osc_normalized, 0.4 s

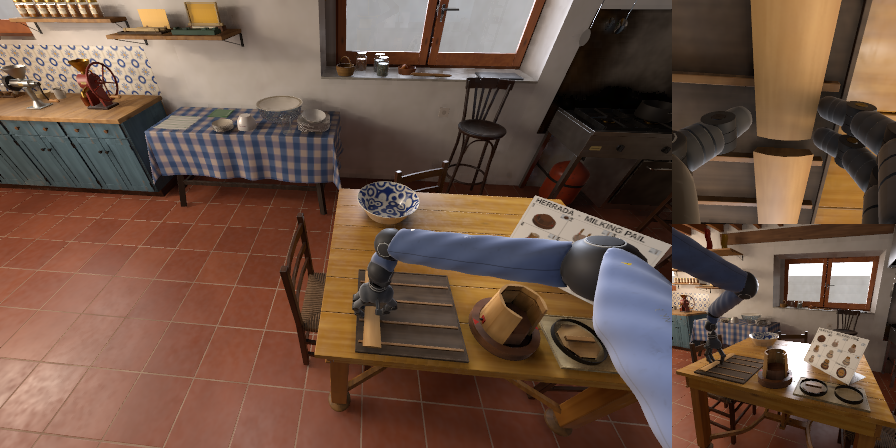R 696 95 831, 10 3 -99, -26 97 1, 56, tips 0 -40 176, 15 39 178, -15 38 178. Base. Camera 137 26 1737, 70 26 -66, 35 -94 0

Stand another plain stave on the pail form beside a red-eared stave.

[0.003, 0.001, -0.020, 0.000, 0.000, 0.000, 0.29, 0.000, 0.016, 0.000, 0.000, -0.016, 0.000, 0.000, -0.016, 0.001, 0.000, 0.000, 0.000]
